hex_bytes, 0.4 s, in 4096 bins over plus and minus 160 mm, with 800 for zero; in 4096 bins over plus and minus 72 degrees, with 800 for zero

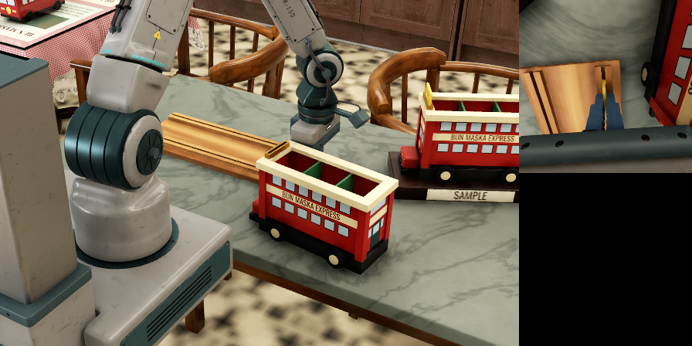R 105 731 1207, 0 100 0, -51 0 -86, 3. Base. Camera 774, 0 52 86, 100 -1 0

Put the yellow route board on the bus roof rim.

7F684643280380057AFFF800800800
